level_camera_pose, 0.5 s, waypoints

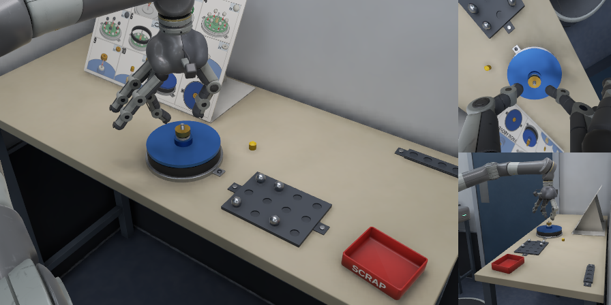R -96 583 885, 0 100 0, -96 0 -28, 43, tips 0 -35 175, 30 124 157, 0 32 178, -30 124 157. Camera 701, 0 61 79, 100 0 0
R476646471500600500404500472043t500500500i500500500m500500500r500500500

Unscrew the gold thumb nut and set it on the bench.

R476652471500600500404500472043m500501500
